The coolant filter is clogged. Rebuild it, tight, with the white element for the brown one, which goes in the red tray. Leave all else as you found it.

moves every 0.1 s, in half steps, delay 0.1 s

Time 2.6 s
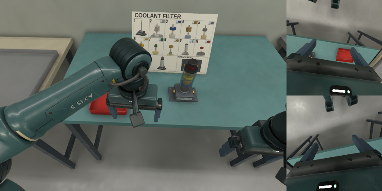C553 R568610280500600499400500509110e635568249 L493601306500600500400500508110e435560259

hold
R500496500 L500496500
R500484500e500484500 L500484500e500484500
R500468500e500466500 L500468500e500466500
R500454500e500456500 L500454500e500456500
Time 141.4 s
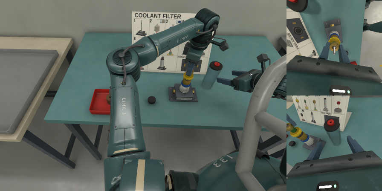C553 R588624370460556573588500548080e673601288 L548618370500600500446500416029e486572328

L500500500502588499500
L500500500500562500500
L500500500500534500500
hold
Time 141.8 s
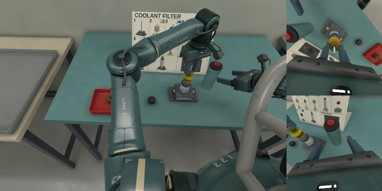C553 R588624370460556573588500548080e673601288 L548618370500600500406500465029e486574329

hold
L500500500500520500500
L500500500500542500500
L500500500500566500500
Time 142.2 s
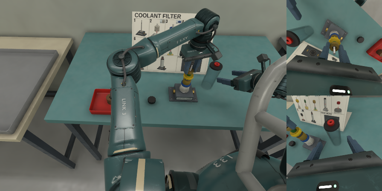C553 R588624370460556573588500548080e673601288 L548618370500600500403500475029e486574329

L500500500500582500500e499496498
L500500500500574500500
L500500500500554500500
L500500500500530500500
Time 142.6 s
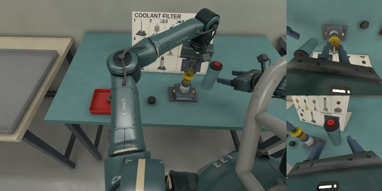C553 R588624370460556573588500548080e673601288 L548618370500600500403500526027e486574329

hold
hold
R497502507 L499500498500504500524
R492506514
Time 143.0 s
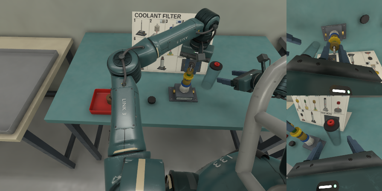C553 R588624370460556573588500548080e673601288 L548618370500600500407500537027e486574329

R484512527 L498498501
R479516539 L498496501
R476518548 L500486500
R473518552e465508538 L500472500
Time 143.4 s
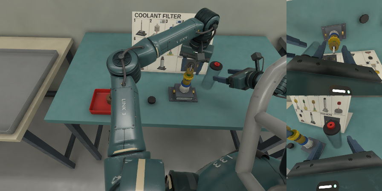C553 R585627375460556573588500548080e669603292 L547617370500600500408500538051e486574329

R473516547e467506534 L500452500
R478512537e470502531 L499440498
R487508525 L487440494500490500500
R492502514500500500468 L470448490500478500500
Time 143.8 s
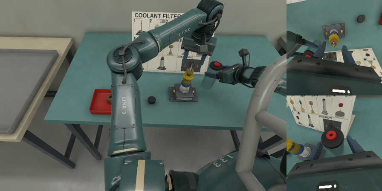C553 R580630385460556573588500548080e662604300 L547608370500600500408500538051e487569328

R495502508 L448466485500462500500e451476486
L432488481500448500510e431478479
L425514478500438500500e421492479
L430536478500434500500e425508481
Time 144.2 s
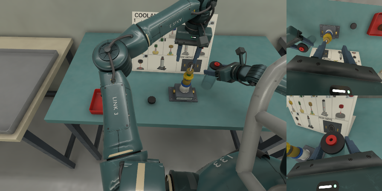C553 R579631388460556572588500548061e660604302 L537601367500600500401500513056e478564325

L440558483498432501500
L449574487497432499500
L455582488500432500500
L457586487500430500500
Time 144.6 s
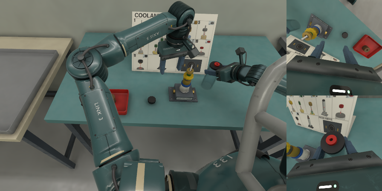C553 R579631387460556572588500548056e660604301 L524612363500600500407500463061e463568321

L458588486500430500500
L459586488500432500500
L460580489500436500500e462526481
L463572490499442498500
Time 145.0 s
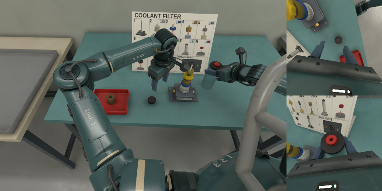C553 R579631387460556572588500548056e660604301 L515631360500600500438500422061e453576317

L473556491500456500500
L482538494500470500500
L491520496500484500500
L494508499500492500500
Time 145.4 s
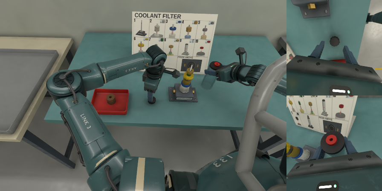C553 R579631388460556572588500548056e660604301 L508644358500600500468500405061e448580315

L498502501
hold
L500500500
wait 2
R500496500 L500506500
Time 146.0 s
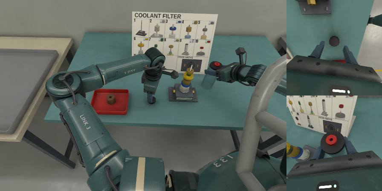C553 R579631388460556572588500548056e660604301 L508645358500600500471500404061e447581314

R499488498 L500514500
R498474497 L500524500
R496460493500498500500 L500532500
R493440488500494500500 L502538499
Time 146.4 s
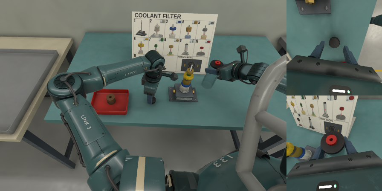C553 R578627387460556572588500548056e660603302 L508649358500600500471500404061e447582315

R489426483500492500500 L502538499
R486414478500492500500 L500530500
R480408475500492500500 L500520500500500500468
R471406473500490500500e490450514 L500512500
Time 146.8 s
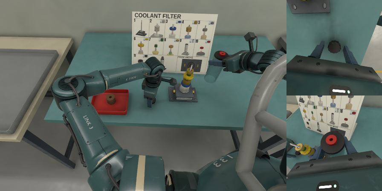C553 R576611383456556570585500553056e661597302 L508656358500600500471500404061e448586315

R463410474500490500500
R456414475500490500500
R449416475501490502500
R445420475501490502500 L500500500
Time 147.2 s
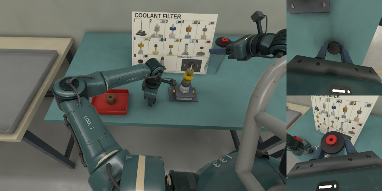C553 R567591377451556566581500559056e658587306 L508657358500600500471500404039e448587315

R441426478500490500500
R439442481500490500500
R437460485501492502500
R443480491501492502500
